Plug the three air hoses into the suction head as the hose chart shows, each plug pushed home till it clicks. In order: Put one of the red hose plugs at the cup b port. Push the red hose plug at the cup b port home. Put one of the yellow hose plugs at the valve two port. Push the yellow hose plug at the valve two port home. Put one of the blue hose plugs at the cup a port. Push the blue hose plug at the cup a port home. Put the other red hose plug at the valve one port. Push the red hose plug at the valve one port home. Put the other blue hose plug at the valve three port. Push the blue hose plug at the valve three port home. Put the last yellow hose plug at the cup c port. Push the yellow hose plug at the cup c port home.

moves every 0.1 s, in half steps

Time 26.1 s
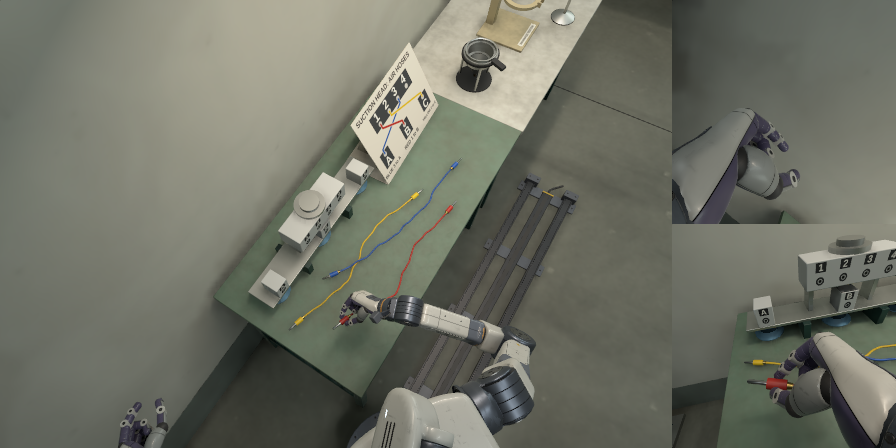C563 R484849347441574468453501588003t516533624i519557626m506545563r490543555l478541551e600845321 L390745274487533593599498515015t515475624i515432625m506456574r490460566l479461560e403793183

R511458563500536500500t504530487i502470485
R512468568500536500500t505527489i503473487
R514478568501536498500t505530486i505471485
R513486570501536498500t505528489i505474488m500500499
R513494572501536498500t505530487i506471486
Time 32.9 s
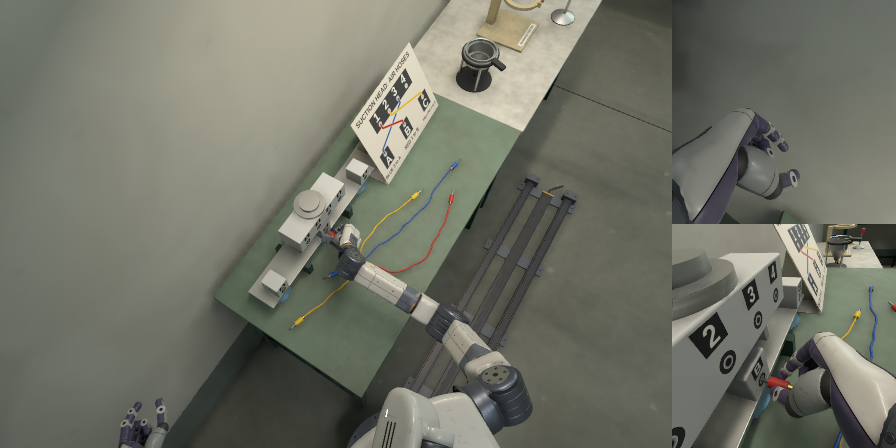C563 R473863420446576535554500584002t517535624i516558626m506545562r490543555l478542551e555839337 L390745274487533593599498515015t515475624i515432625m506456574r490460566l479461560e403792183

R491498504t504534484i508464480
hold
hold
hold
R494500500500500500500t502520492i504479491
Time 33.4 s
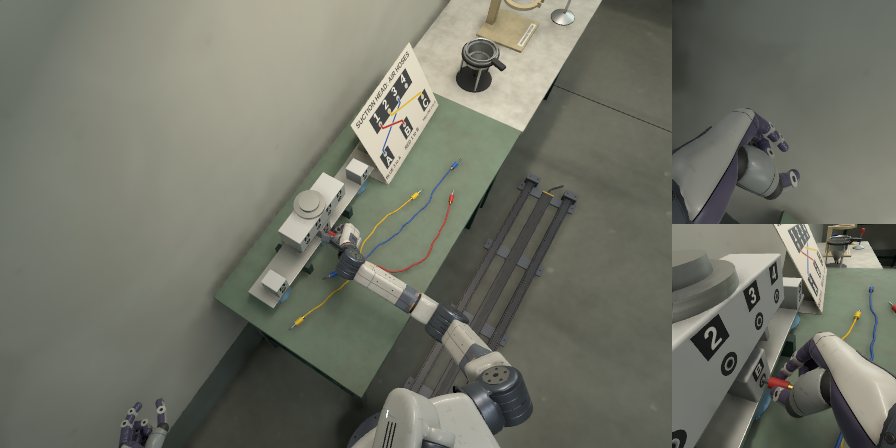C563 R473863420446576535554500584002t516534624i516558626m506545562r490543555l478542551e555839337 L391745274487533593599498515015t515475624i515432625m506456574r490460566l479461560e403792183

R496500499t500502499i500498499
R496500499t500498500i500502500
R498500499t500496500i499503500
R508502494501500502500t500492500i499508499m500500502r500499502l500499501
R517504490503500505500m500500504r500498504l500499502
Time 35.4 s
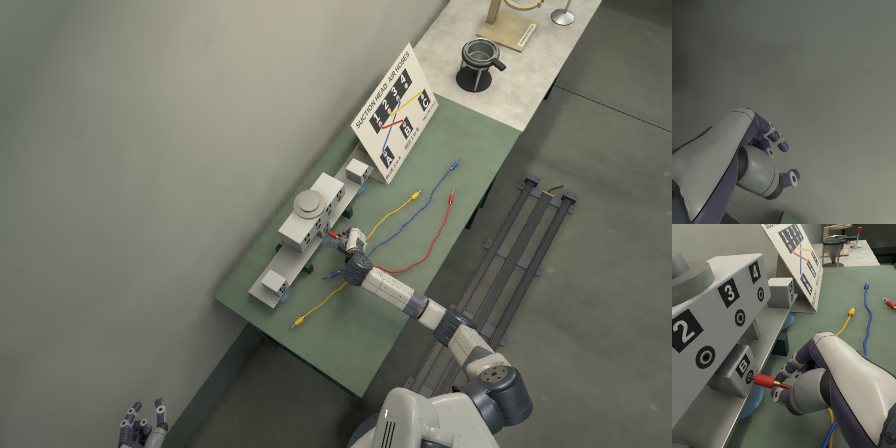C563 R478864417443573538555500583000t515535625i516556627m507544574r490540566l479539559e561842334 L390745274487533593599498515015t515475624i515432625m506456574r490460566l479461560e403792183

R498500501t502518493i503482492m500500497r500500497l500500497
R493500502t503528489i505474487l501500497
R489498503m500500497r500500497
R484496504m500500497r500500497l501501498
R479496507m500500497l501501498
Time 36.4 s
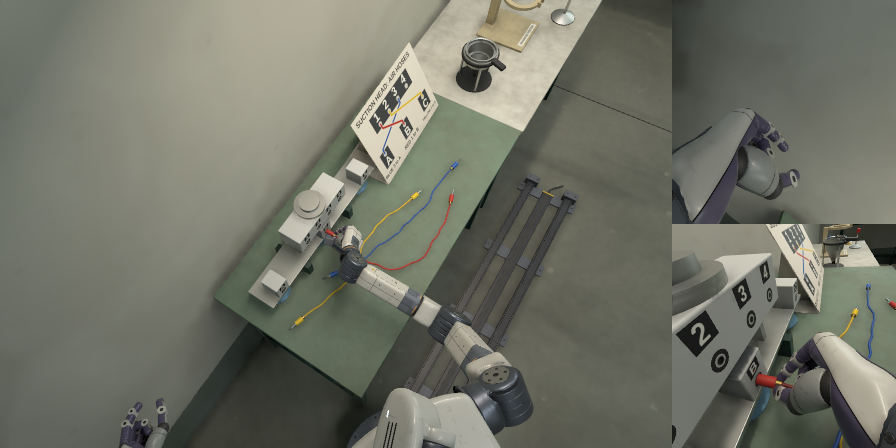C563 R474863419444574538556500583000t513538624i516556626m507544566r490540559l479540553e556840336 L391745274487533593599498515015t515475624i515432625m506456574r490460566l479461560e403792183

Rm500500497l500501498
R475498507
R486500504m500501498r499501499l500501499
R498502501
R500502500
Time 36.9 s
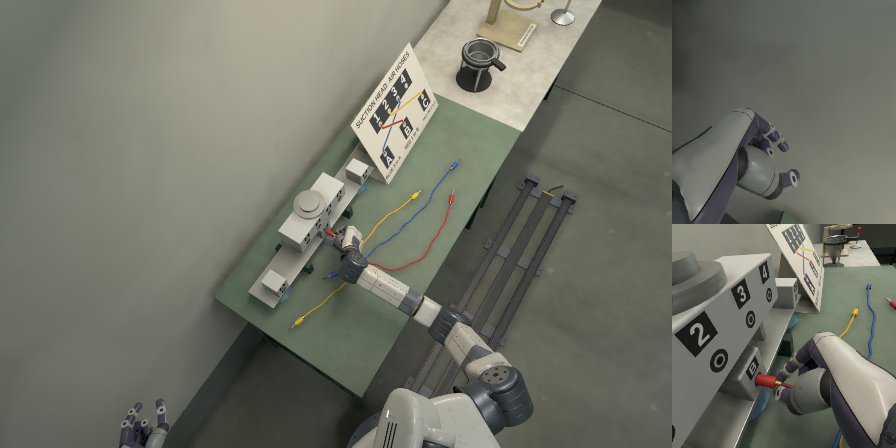C563 R475863419444574538556500583000t513538624i516556626m507545563r490541557l478541551e557840335 L391745274487533593599498515015t515475624i515432625m506456574r490460566l479461560e403792182

R502502499r500502499
hold
R501500498
hold
hold
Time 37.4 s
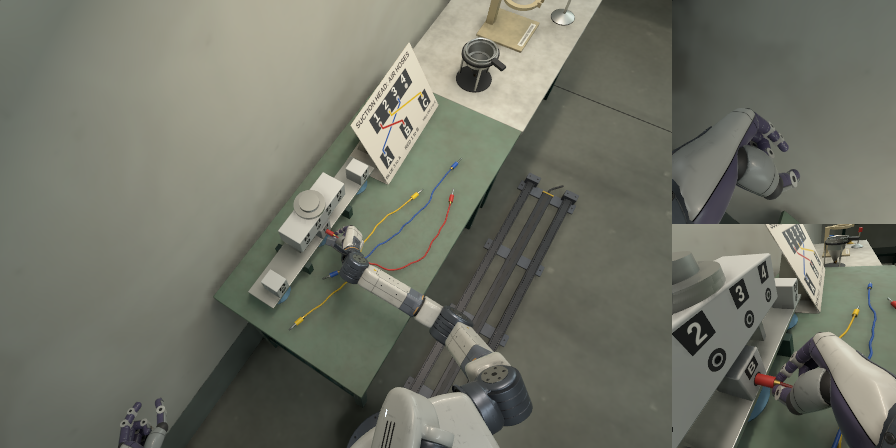C563 R475864419443573538555500583000t514538624i516556626m507545563r490543556l478542551e558841335 L390746274487533593599497515015t515475624i515432625m506456574r490460566l479461560e403793182

Rt503523490i504475488
R500500500t502512495i502487494m500499503r500500503l500499501
Rt501496499i499504498m500500506r500496505l501498505
Rt500488500i498512499m499499511r500499507
Rt500487501i498513500r500499504
Ri499512501r500500503l500500502
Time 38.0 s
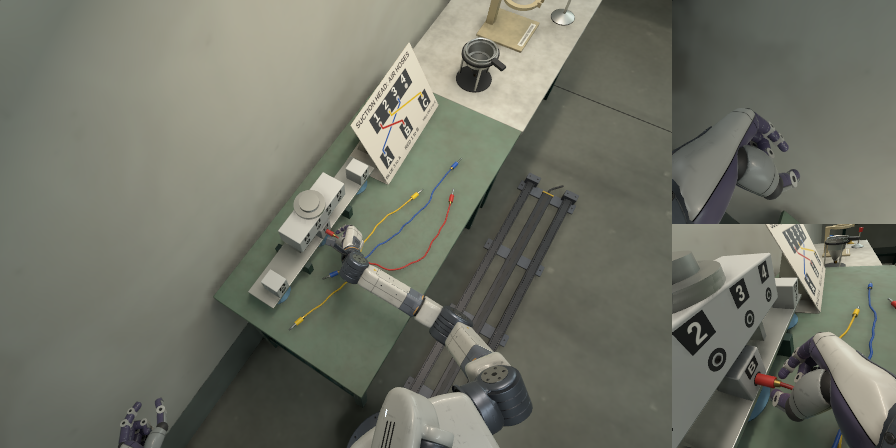C563 R475864419443573538555500583011t515528624i515565625m506544573r490541562l479540556e558841335 L390745274487533593599497515015t515475624i515432625m506456574r490460566l479461560e403792183

Rt500496501i499504501r500500502l500500502
R508490494t501500500r500500502
R519474485t500501500i500499500r500500502l500500502
R528460475500496500500
R533452466500490500500r500500502
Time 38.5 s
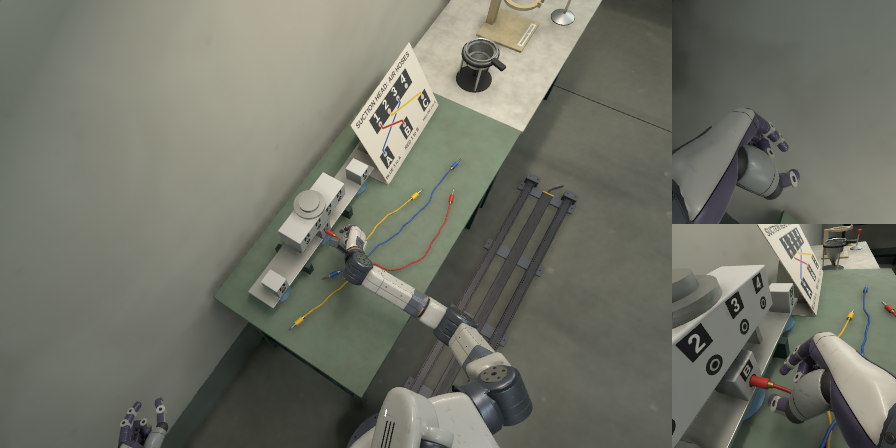C563 R479858415443573537554500584016t515525625i515569625m506544574r490541565l478540558e562842334 L390746274487533593599497515015t515475624i515432625m506456574r490460566l479461560e403793183

R527454456500480500500r500499501l501500501e558502502
R516460451500470500500e563498505
R502474449500466500500
R487484449500464500500l500499500
R479494450498462499500
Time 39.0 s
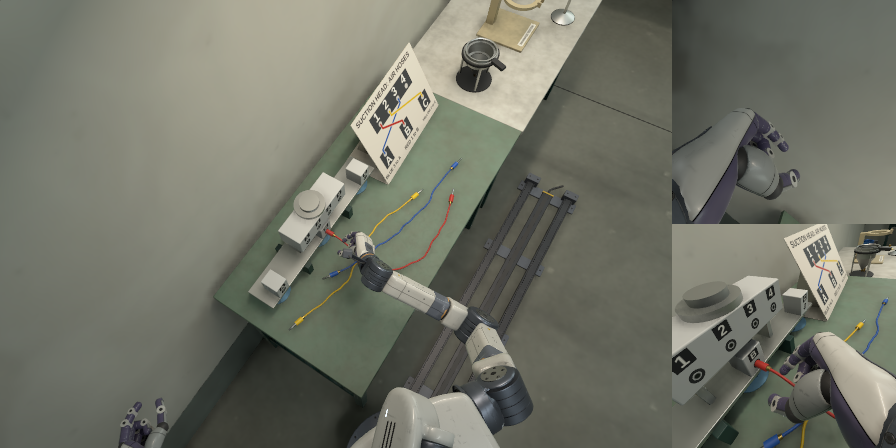C563 R481849402435573521531499595016t515525625i515569625m506544574r490540566l479540559e576842335 L390745274487533593599498515015t515475624i515432625m506456574r490460566l479461560e403793183

R474502453498462501500
R475506457499462502500
R474506459500464500500
R474508461500464500500e520484516
R472510461500462500500
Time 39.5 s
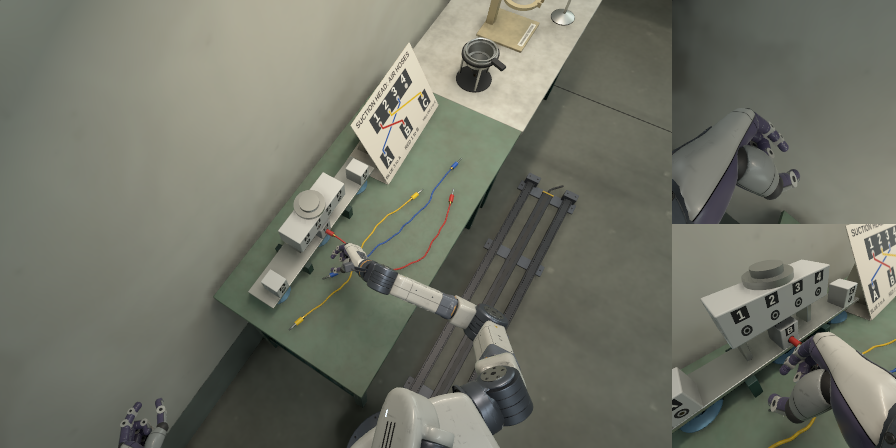C563 R474851388432573497496500600016t515525625i515569625m506544574r490540566l479539559e582840337 L390745274487533593599498515015t515475624i515432625m506456574r490460566l479461560e403793183

R475514462500464500500
R474514461500464500500
R474516461500464500500
R472522459500464500500
R472526461499464502500
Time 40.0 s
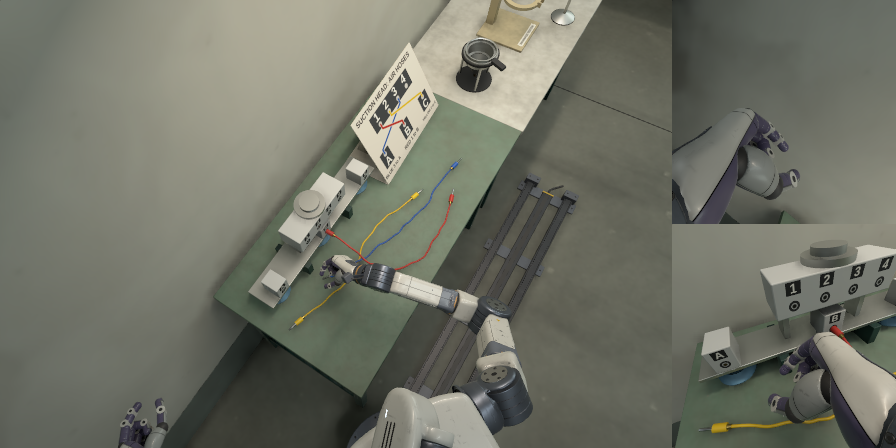C563 R466855377437574474462500593016t515525625i515569625m506544574r490540566l479539559e584836341 L390745274487533593599498515015t515475624i515432625m506456574r490460566l479461560e403793183

R469530462498464501500
R467534464500466500500
R466536465500468500500
R470534473500478500500
R477530479
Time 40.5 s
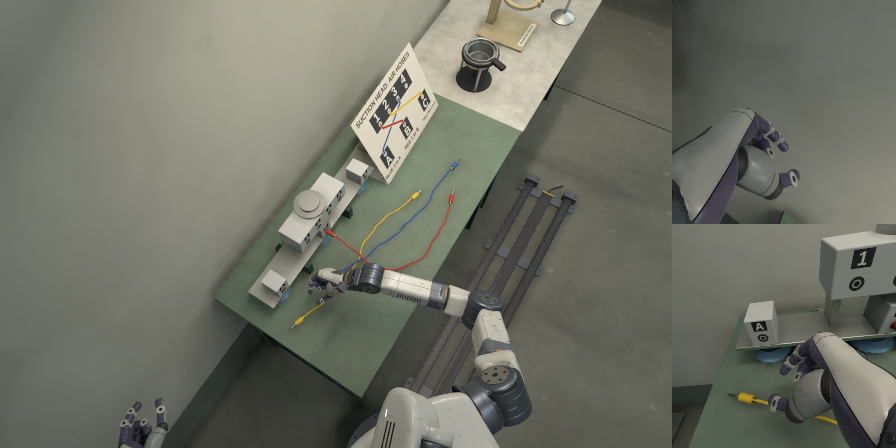C563 R458864367447573457437500578016t515525625i515569625m506544574r490540566l479539559e578833344 L390745274487533593599498515015t515475624i515432625m506456574r490460566l479461560e403792183

R485520485500498500500
hold
hold
hold
R491512493
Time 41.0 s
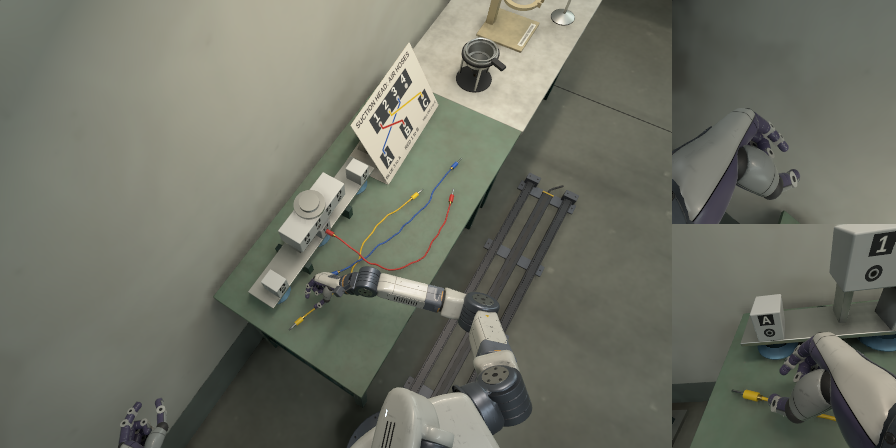C563 R456867365448573457436500577016t515525625i515569625m506544574r490540566l479539559e577835343 L390745274487533593599498515015t515475624i515432625m506456574r490460566l479461560e403793183

R480526482500498500500
R470536473
R468542472500498500500
R468544472500498500500
R474542476500498500500e472508488
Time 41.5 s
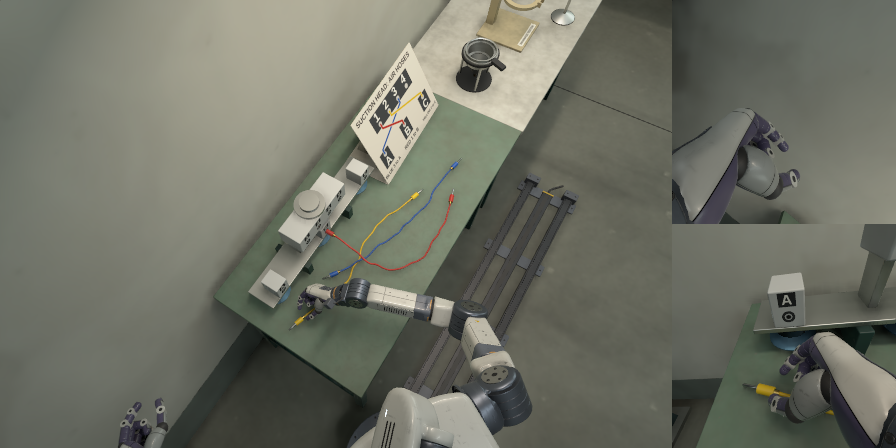C563 R448878358449573455434500575016t515525625i515569625m506544574r490540566l479539559e570839339 L390745274487533593599497515015t515475624i515432625m506456574r490460566l479461560e403793183

R479534479e477506492
R482528484e482508491
R487524488e484510489
R490516491
hold
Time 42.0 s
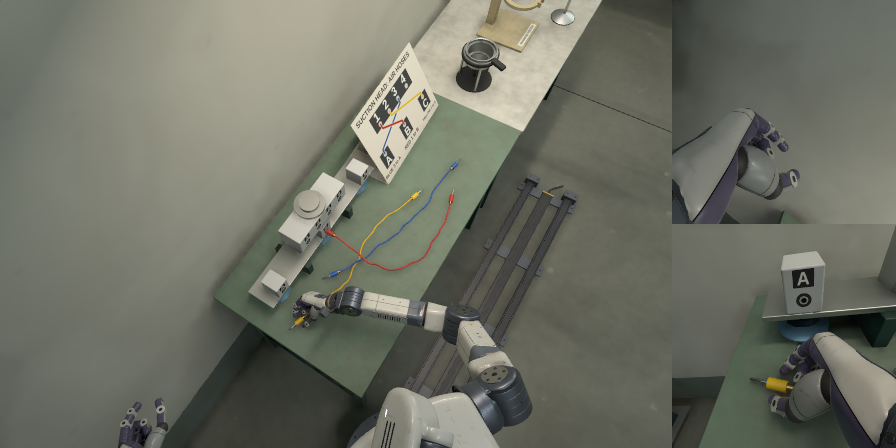C563 R444884354449573455434500575016t515525625i515569625m506544574r490540566l479539559e565841337 L390745274487533593599497515015t515475624i515432625m506456574r490460566l479461560e403792183

hold
R500502500
hold
Rt500506500i500495500
R500504500
R500506500i500495500
Rt499505500i500495500
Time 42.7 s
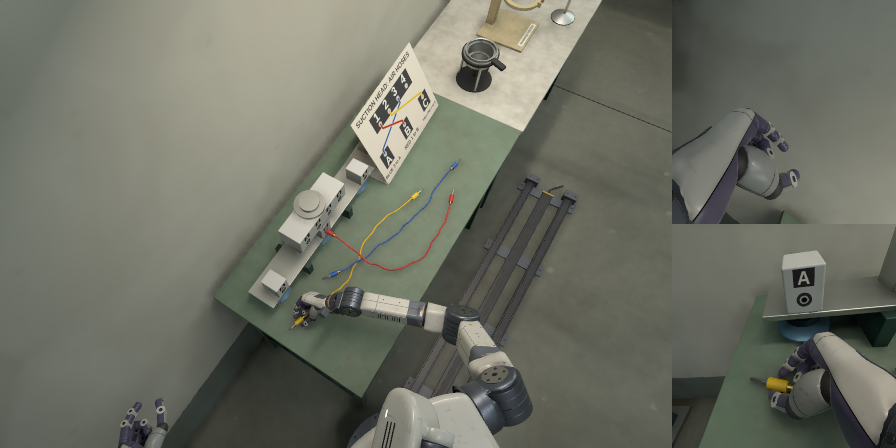C563 R444884354448573455434500575010t516530625i515565626m506544574r490540566l479539559e565841336 L390745274487533593599498515015t515475624i515432625m506456574r490460566l479461560e403793183

Rt499505500i500495500
Rt498505500i500494500
Rt498506500i500494500
Rt498502499i500496499
Rt500513495i502487495m500500499r500501499
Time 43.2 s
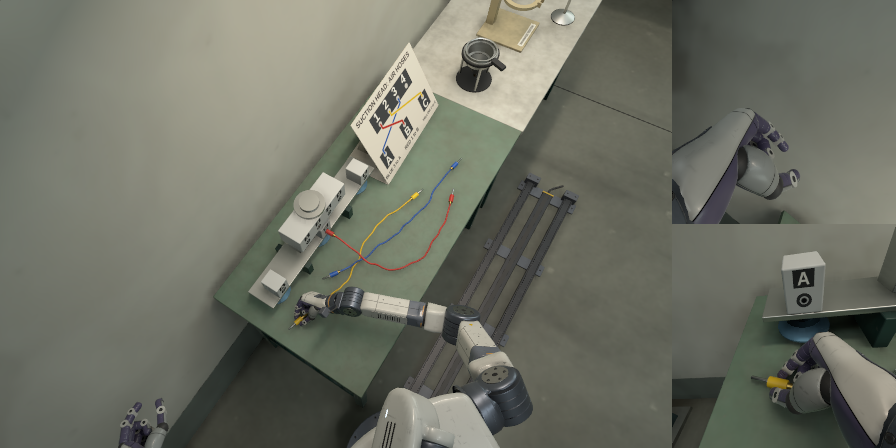C563 R444884354448573455434500575004t516533626i515561627m506544574r490540566l479539559e565841336 L390745274487533593599498515015t515475624i515432625m506456574r490460566l479461560e403793183

Rt501524490i504477490m500500497r500500497l501501498
R500504500t503533485i506470485
R500496500i506472486m500500497r500500497l501500497
R500486500m500500497r500500497l500500498
R501470502t502528488i505474488m500500497r500500497l500500498
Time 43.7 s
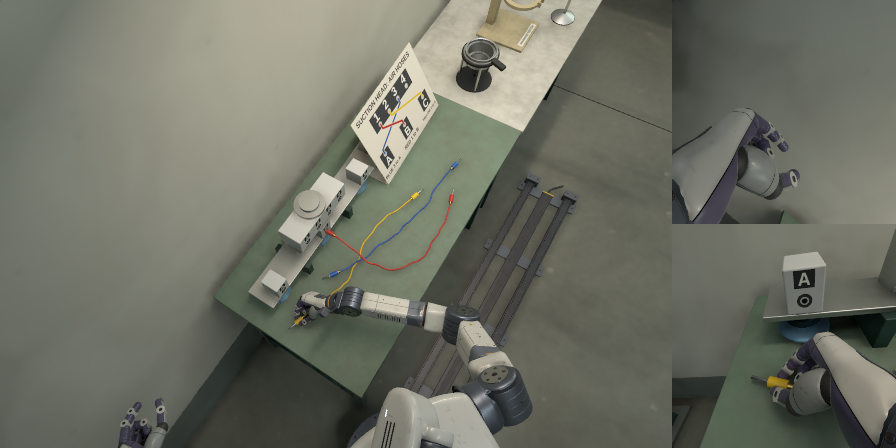C563 R444883354449573455434500575002t516535624i516559625m506544571r490540562l479539556e565841337 L390746274487533593599498515015t515475624i515432625m506456574r490460566l479461560e403793183

R503462505t501520493i504482493m500500497r500500497l500500498
R503474503t500515495i502487495m500500497r500500497l500501498
Rm500500497l500501498
Rt501515495m500500497r500501497l500501498
Rt502515495m500500497l500501498
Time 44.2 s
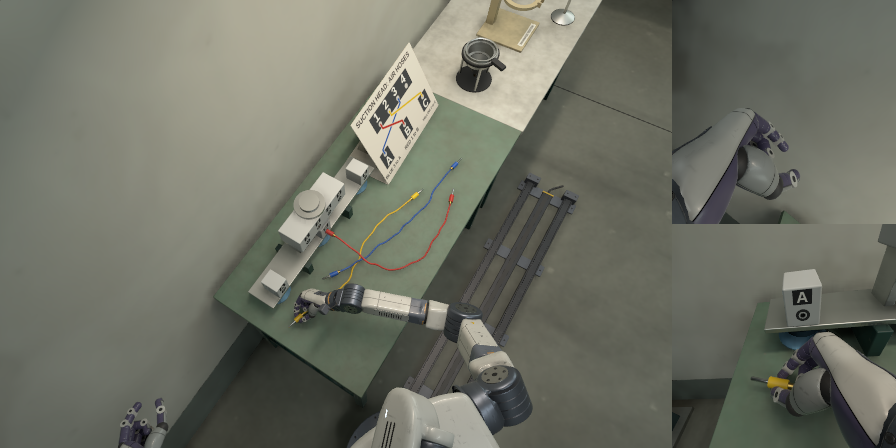C563 R445878355449573455434500575002t515535624i516560625m506544566r490540558l479540553e566840338 L390745274487533593599498515015t515475624i515432625m506456574r490460566l479461560e403792183

hold
Rm500501497r499501499l500501499
R502496501
R511478505500504500500
R520454510500510500500r500502499l500500499
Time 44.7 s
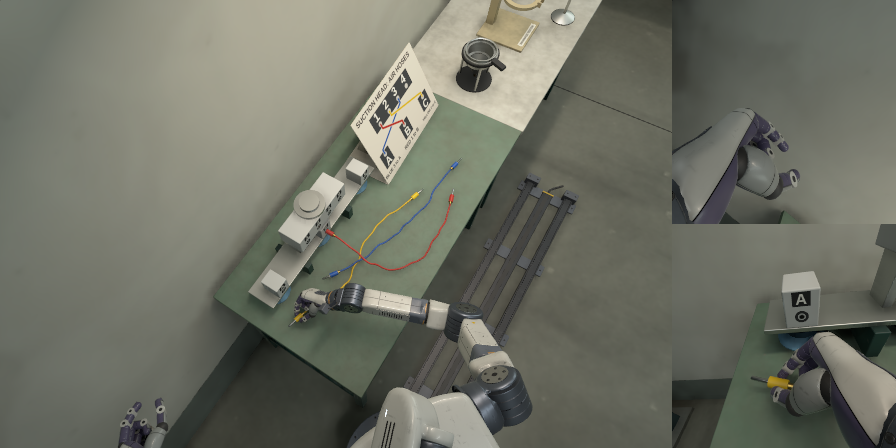C563 R446876355448573456435500576003t516535624i516560625m506545562r490541556l478542551e567840338 L390746274487533593599497515015t515475624i515432625m506456574r490460566l479461560e403793183

R530430513500518500500
R535416514501528498500t502516494i503484494
R539410517501534498500
R539414517501536498500t502519493i503481493
R538416519501538498500t503522491i504479491
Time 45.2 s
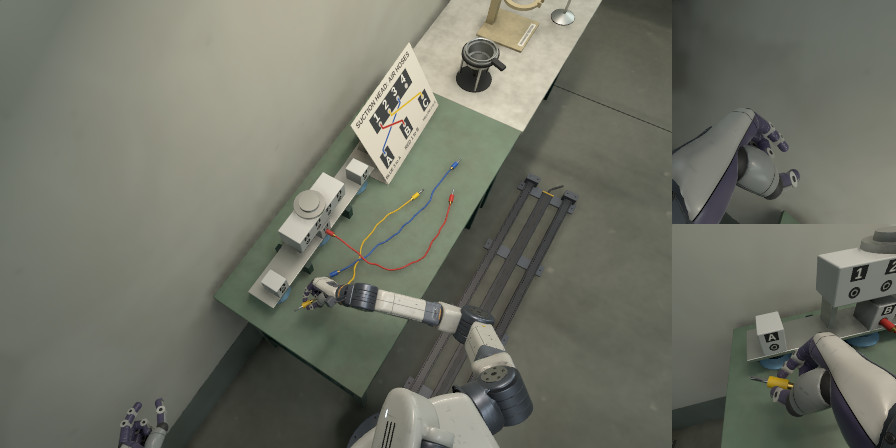C563 R455854360439574471457500590003t516535624i516560625m506545562r490543556l478542551e574842335 L390745274487533593599498515015t515475624i515432625m506456574r490460566l479461560e403793183

R536422521498538499500t503525490i504476490e496500499
R539428525498538499500t503528488i504473487e492496506
R541434532501538498500t505530487i501470485
R543444539501538498500i502470485
R543452545501538498500t508530487
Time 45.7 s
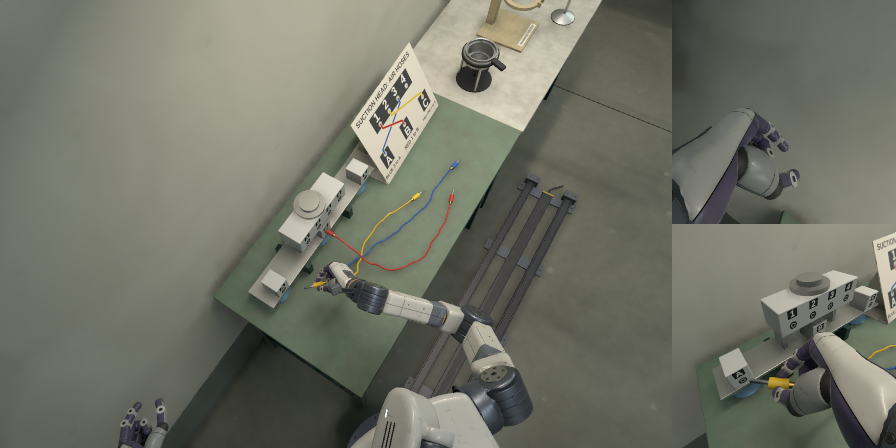C563 R466835369433574495493501600002t514536624i516559625m506545562r490543556l478542551e572841336 L390745274487533593599498515015t515475624i515432625m506456574r490460566l479461560e403793183

R545462552501536498500i506471486
R546472559499536498500e494486515
R548482566499538498500t505527488i504474488e496486515
R548490574501538498500i505475489e497490512
R540500578501538498500t502521492i504479492e493490510
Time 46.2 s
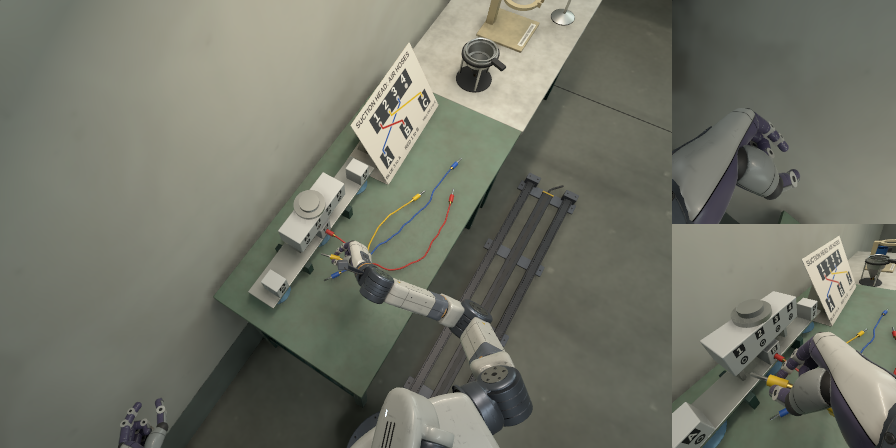C563 R480828387436575518528501596002t518536624i517560625m506545562r490543556l478542551e571839339 L390745274487533593599498515015t515475624i515432625m506456574r490460566l479461560e403793183

R533506582501536498500t501515495i501485495
R519512580501532498500t501517494i502483494
R502518573501528498500t501520492i501479491
R486520558501518498500t501523491i504477490
R473522542501510498500t502526489i505474488
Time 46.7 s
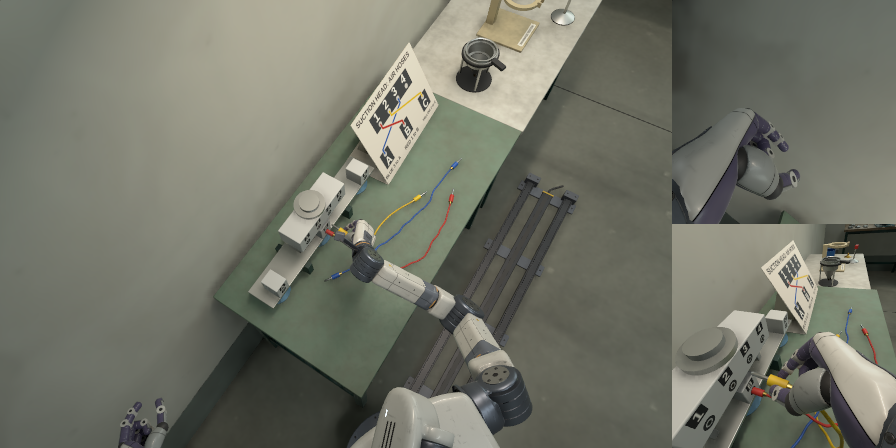C563 R483832408444576534553500585002t518536624i516560626m506545562r490543556l478542551e564836342 L390745274487533593599498515015t515475624i515432625m506456574r490460566l479461560e403792182

R473518528500506500500t502528487i505472486
R478516519t502530486i502470484e481492507
R487508509t502527488i504473487
Rt501519493i503481493
Rt500513495i502486495
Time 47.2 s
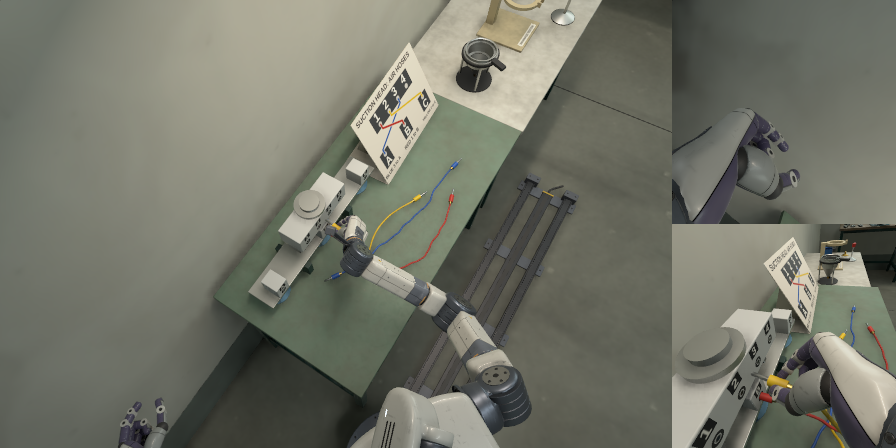C563 R478835412445576535555501584002t518536624i516559625m506545562r490543556l478542551e560834343 L390746274487533593599498515015t515475624i515432625m506456574r490460566l479461560e403793183

hold
hold
R494508498499498498500
R488516497497498495500
R485518494497496495500
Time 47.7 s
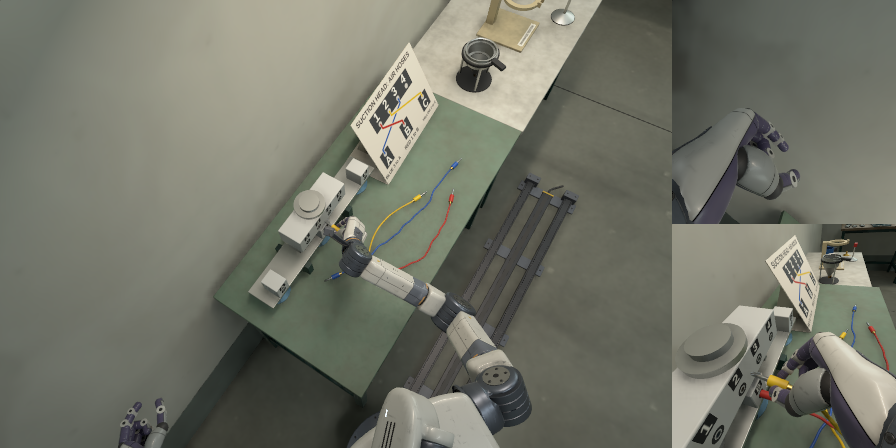C563 R477837412446577534554500584003t518535624i516560625m506545562r490543556l478542551e559834343 L390745274487533593599498515015t515475624i515432625m506456574r490460566l479461560e403793183

R486518492497496495500
R486518492497498495500
R485518494497498497500
R491510495499498498500
hold
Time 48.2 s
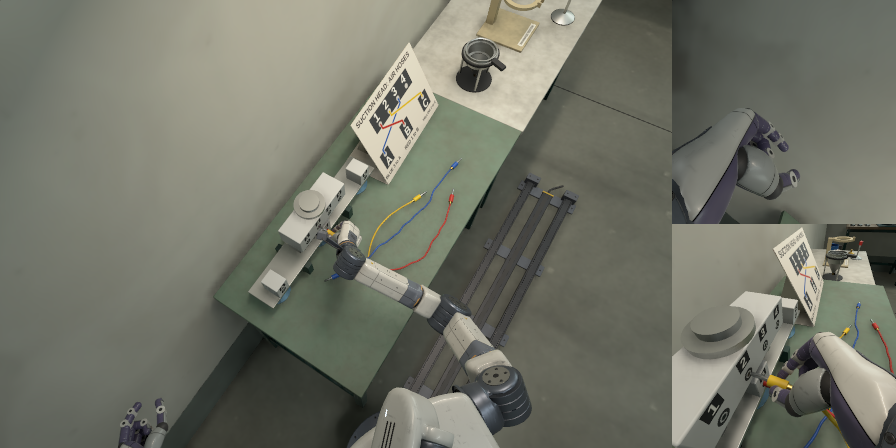C563 R474841410448580531552500585003t518535624i516560625m506545562r490543556l478542551e556835342 L390745274487533593599497515015t515475624i515432625m506456574r490460566l479461560e403793183

R500500500
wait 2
R499500502500498500500
hold
R499500504t499514496
R497500503
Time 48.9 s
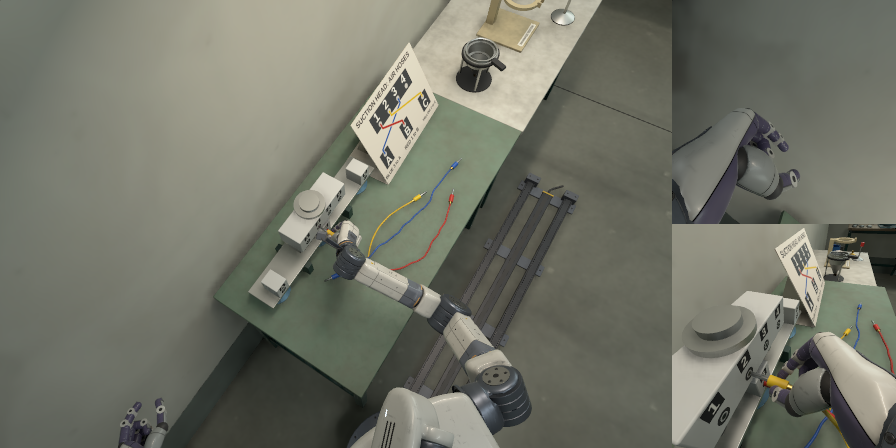C563 R474841410448580531551500586003t518535624i516560625m506545562r490543556l478542551e556834342 L390745274487533593599498515015t515475624i515432625m506456574r490460566l479461560e403793183

R493500504
R490500506
hold
hold
hold
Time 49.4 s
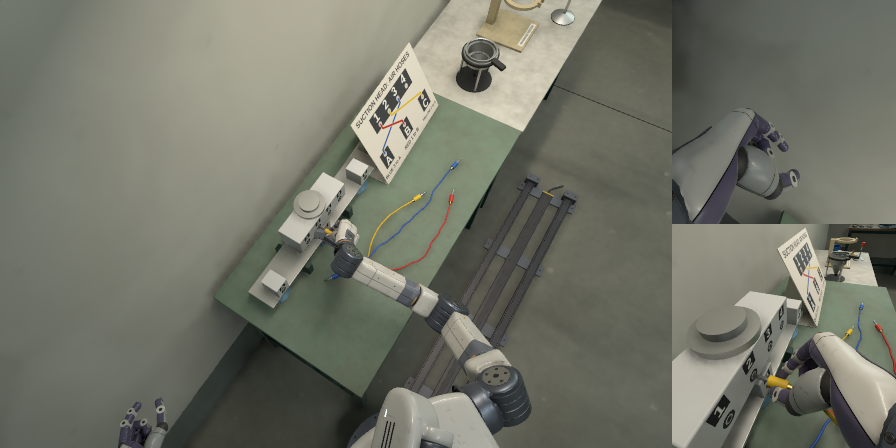C563 R472841411448580531551500586003t517535625i516560625m506545562r490543556l478542551e555834342 L390746274487533593599497515015t515475624i515432625m506456574r490460566l479461560e403793183

R497500503
R492500506t500517494i503484494
R490500506
R493500502i503483494
hold
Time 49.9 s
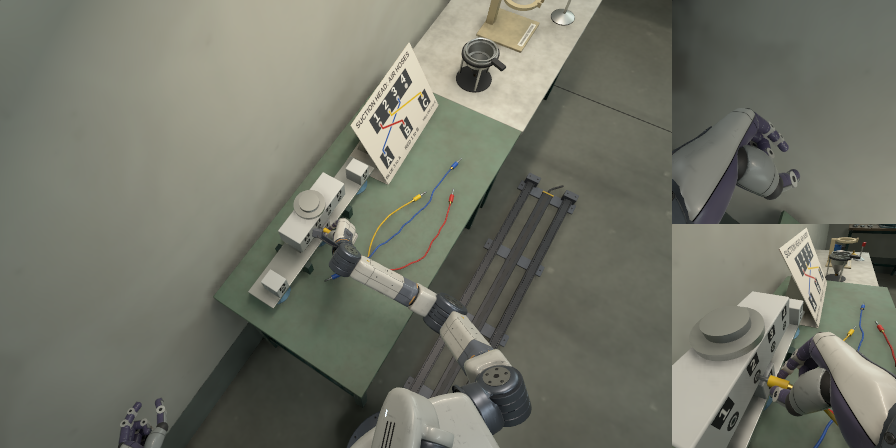C563 R471841412448580531551500586003t517535624i516560625m506545562r490543556l478542551e553833342 L390745274487533593599498515015t515475624i515432625m506456574r490460566l479461560e403793183

R498500501t501520492i504480492
Rt501524491i504476490
Rt501520493i503479492
Rt501523491i501476489
Rt502526489i502472487
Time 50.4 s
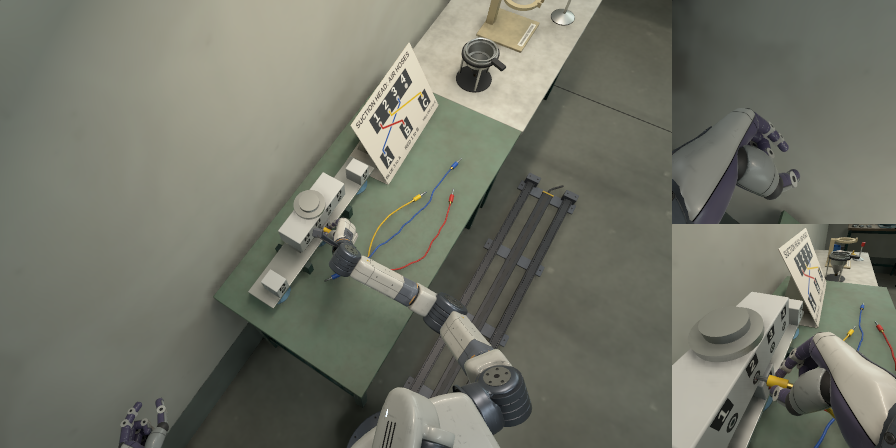C563 R471841412449580531552500586002t517535624i518560626m506545562r490543556l478542551e553833342 L391745274487533593599498515015t515475624i515432625m506456574r490460566l479461560e403793183

Rt503531485i504468483
R496500499t503530486i506470485
R496500499t503531485i506469484
R494500500t504534483i507466481
R493500502
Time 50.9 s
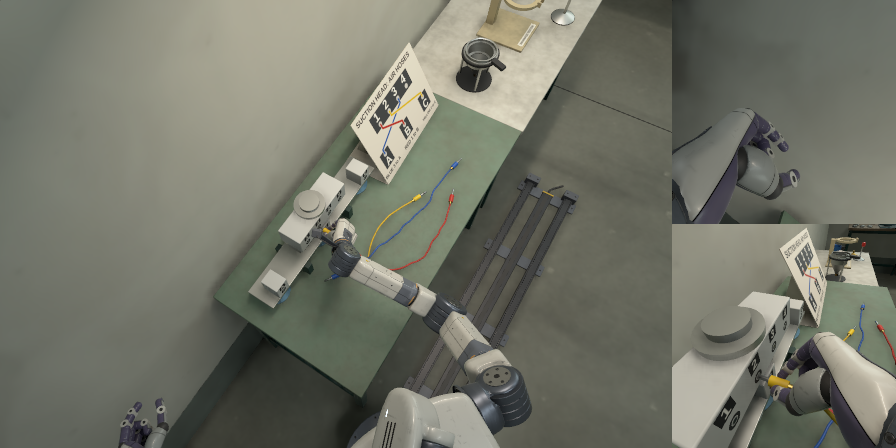C563 R470841412448580531552500586001t516536624i516560625m506545562r490543556l478542551e553833342 L391745274487533593599498515015t515475624i515432625m506456574r490460566l479461560e403793183

R491500504
R489500503
R486500504
R486500504
R489500503
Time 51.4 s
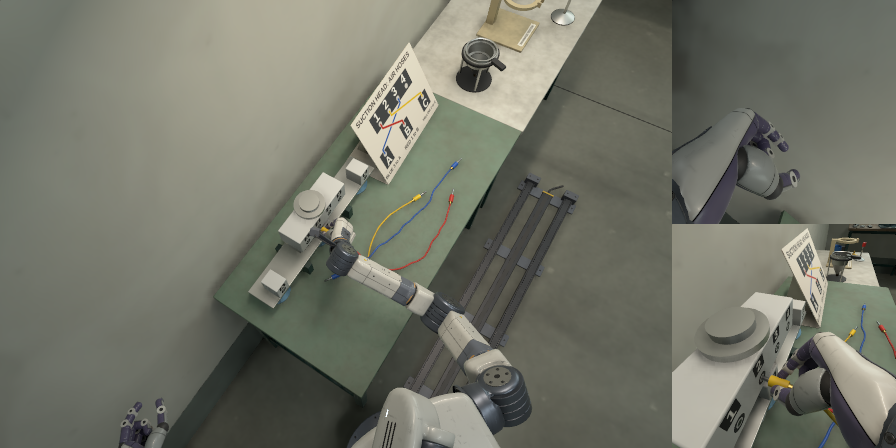C563 R469841413449580531552500586001t516536624i516559625m506545562r490543556l478542551e551832343 L390745274487533593599498515015t515475624i515432625m506456574r490460566l479461560e403793183

R491500502
R491500502500498500500
hold
hold
R494500498t502518493i503481493
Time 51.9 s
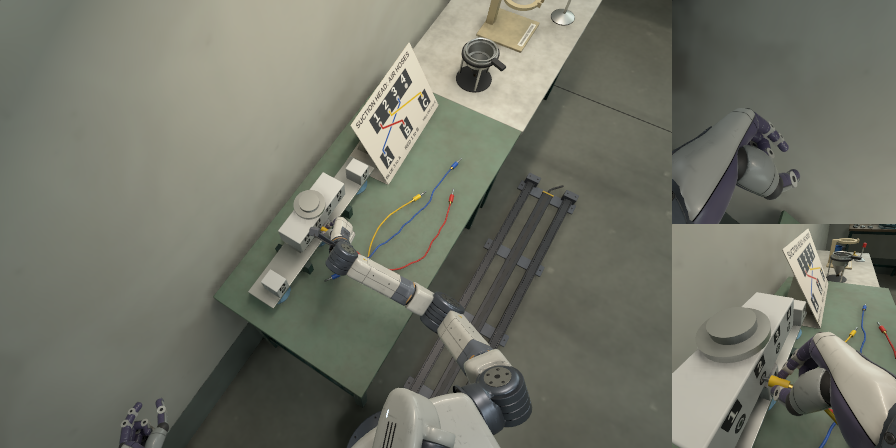C563 R469841413449580531551500586001t516536624i516560625m506545562r490543556l478542551e551832343 L391745274487533593599498515015t515475624i515432625m506456574r490460566l479461560e403793183

R497500497500500500500t501500500i500499500
Rt500498500i500502500
R499502498t500496500i500504500
R508504494503502505500t500492500i500505499m500500502r500499502l500499501
R519506493506504510500t499493500i499505499m500497504r500497503l501498505
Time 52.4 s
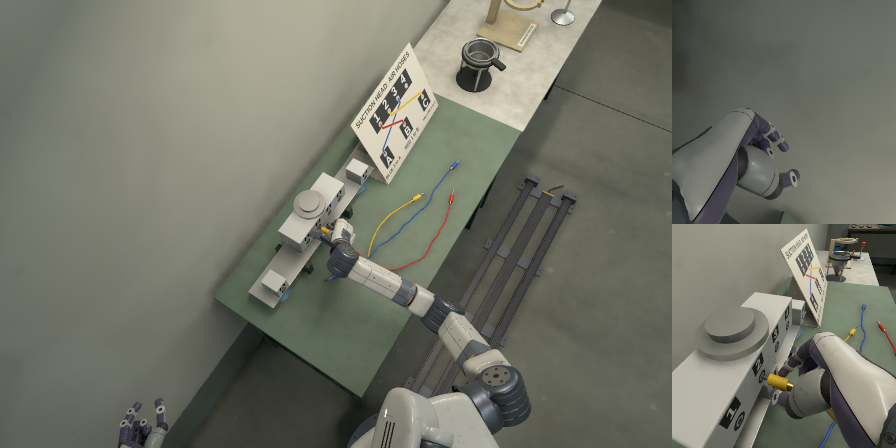C563 R470842412447579532552500585010t516530624i515565625m506545563r490542557l478541551e552833342 L390746274487533593599497515015t515475624i515432625m506456574r490460566l479461560e403793183

R524506490507506512500t499496500m500499506r500498506l501499504e534520489
R522504490507506512500i499500500m500499508r500499504l501498504
R512504493504502507500i500498500r500500503l500499504
Rm500500505r500500502l500499504
Rr500500502l500501503
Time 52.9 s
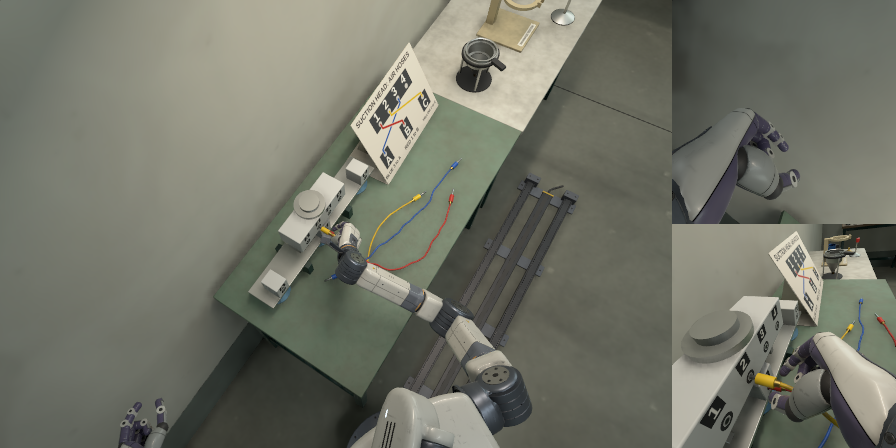C563 R473842411443573537555500584012t515528624i515567625m506543572r490541562l478539558e558837340 L390745274487533593599498515015t515475624i515432625m506456574r490460566l479461560e403793183

Ri500499500m500500502r500500502l501500502
Rt500505500i501496500m500500502r500500503
hold
R498500499i500496500r500500502
Rt500504500i500496500
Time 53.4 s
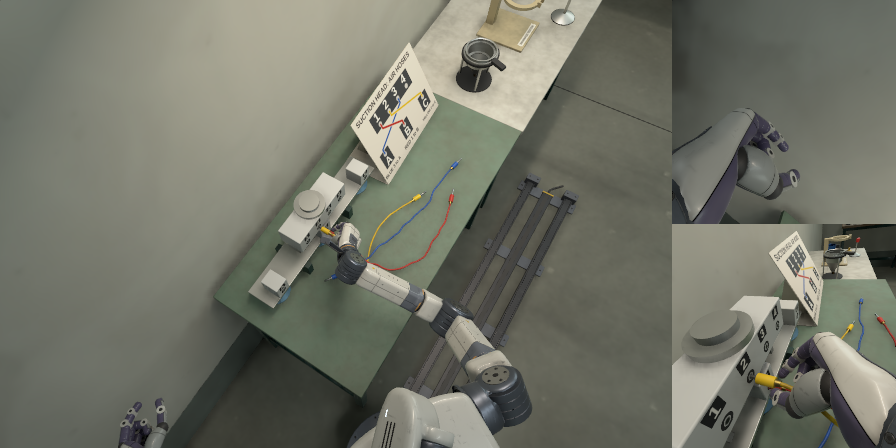C563 R473842411443573537555500584005t515532624i516563625m506543574r490540566l479539560e558837340 L390745274487533593599498515015t515475624i515432625m506456574r490460566l479461560e403793183

Rt500504500i500496500
Ri500496500
Rt499504500i500496500
Rt500504500i501495500
Rt500503499i500497499
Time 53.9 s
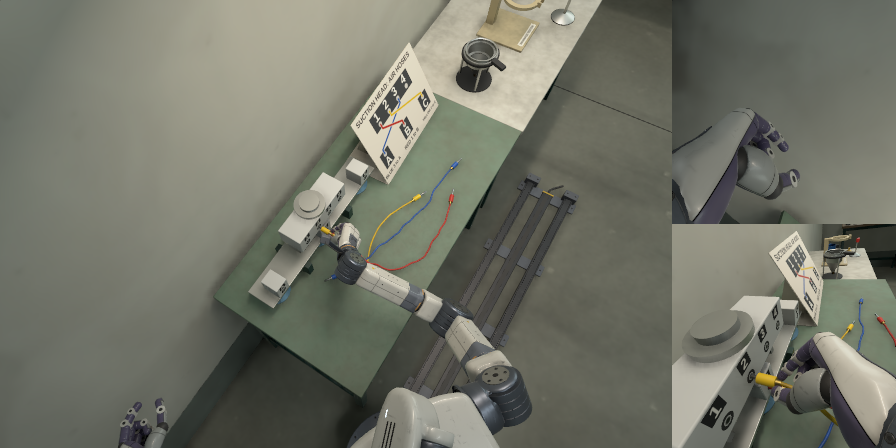C563 R473842411443573537555500584000t515536625i516558626m506543574r490540566l479539560e558837340 L390745274487533593599498515015t515475624i515432625m506456574r490460566l479461560e403793183

R499500502t501509497i501491497m500500498r500500498l500501498
Rt502514494i503486494m500500497r500500497l501500497
Ri502487495
R498498501t501511496i502489496m500500497r500500497l501500497
R491496502m500500497r500500497
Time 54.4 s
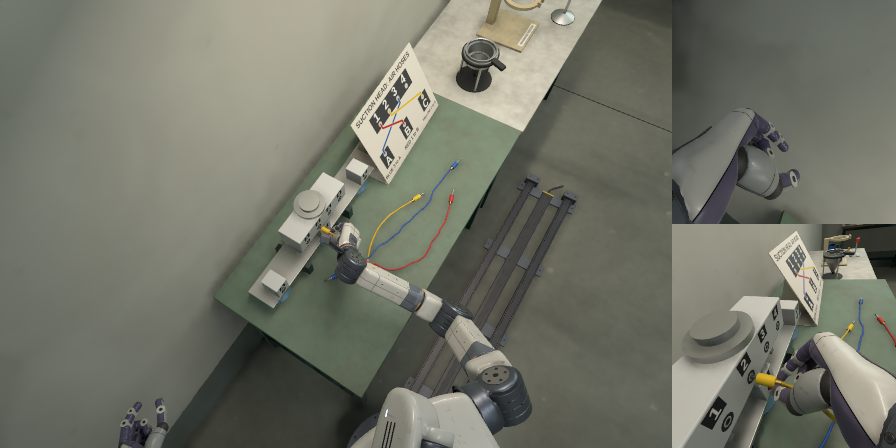C563 R473842411443573537555500584000t515537624i516557625m506543571r490540562l479539556e558837340 L390745274487533593599498515015t515475624i515432625m506456574r490460566l479461560e403793183

R487496503t501512496i502488496m500500497l500500498
R482498505502500501500t502515495i503485495m500500497r500500497l500500498
R475498507t502517494i503483493m500500497l500500498
R471496508t503520493i503481492m500500497r500501497l500501498
R468496512t504522491i504478490m500500497l500501498
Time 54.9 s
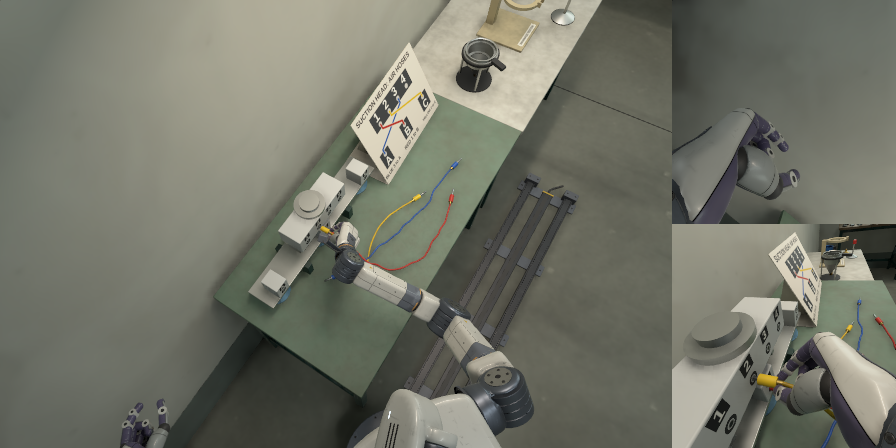C563 R472842412444574538556500583000t513538624i516557625m507544566r490541558l479540553e555836340 L392745274487533594599498515015t515475624i515432625m506456574r490460566l479461560e403793183

R465498513t505524490i505476489m500500497
R468500512r499501498l500501499
R476496506m500501498l500501499
R477496506
R489498503r500502499l500501499
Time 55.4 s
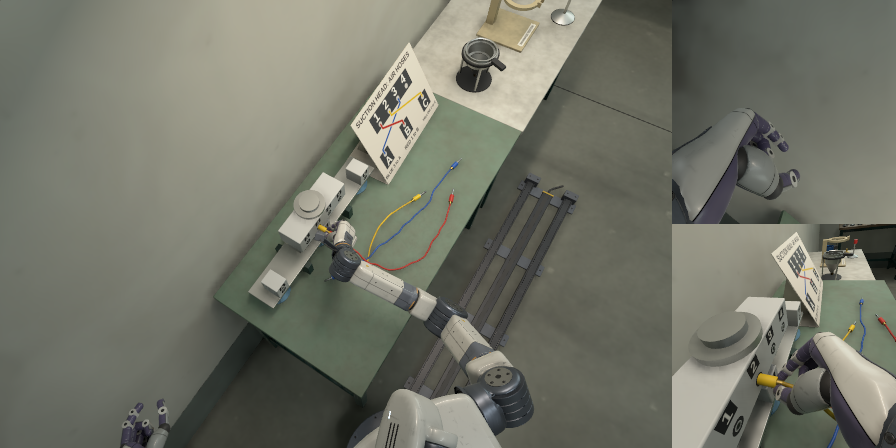C563 R470842413444574538556500583000t513538624i516557625m507545563r490542556l478541551e553835340 L391745274487533594599498515015t515475624i515432625m506456574r490460566l479461560e403792183

R498500499
R502500499
R505500497
R505498497
R503498497
hold
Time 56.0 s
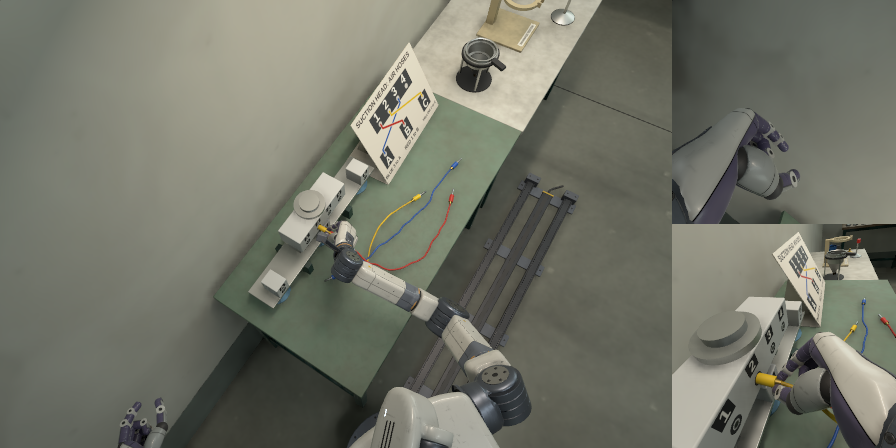C563 R470842412443573538555500584000t515538624i516557625m507545563r490543556l478542551e555836340 L390746275487533593599497515015t515475624i515432625m506456574r490460566l479461560e403793182

hold
Rt503521491i504479491r500500501l500500501
R502498499t502508496i502492496m500499504r500498504l501499504
Rt500493500i499506500m500499509r500498507l501498506
Rt500488500i499512500m500500507r500498508l501498507
R502498499t500487501i499513501m500500504
Rt500491501i499508501m500500502r500499503l500499503
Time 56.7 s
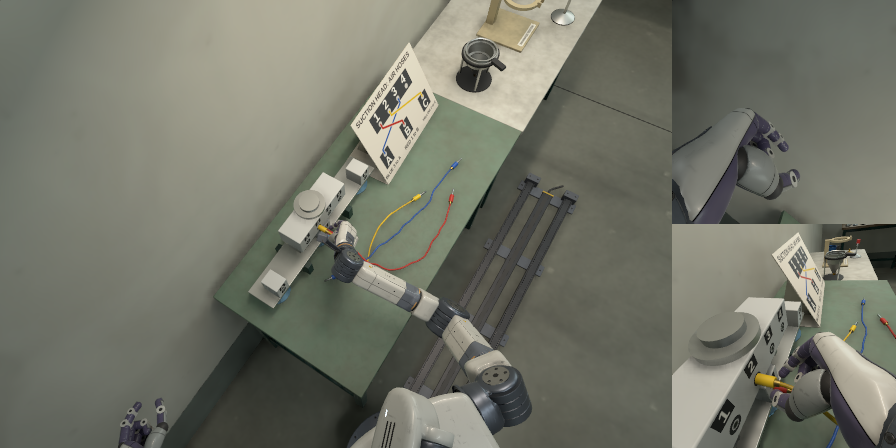C563 R471842412443573538555500584012t515528624i515566625m507544571r490541564l479540558e555836340 L390745274487533593599498515015t515475624i515432625m506456574r490460566l479461560e403793183

R500500500t500497500m499500502r500500502
R510488494i500499500r500500501
R523474486m500500502r500500501
R533464480500496500500m500500502
R538464477500490500500e543498508
